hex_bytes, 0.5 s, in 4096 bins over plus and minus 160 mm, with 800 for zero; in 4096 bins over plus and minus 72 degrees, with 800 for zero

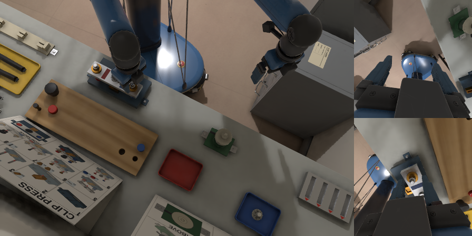R -87 889 400, 0 100 0, -68 0 -74, 42. L 338 808 409, 0 100 0, -93 0 -36, 94. Base. Camera 1011, 6 95 31, 100 -7 0

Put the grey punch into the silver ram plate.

570B6F7297FE8047FEB4F800800800800800800000800800800
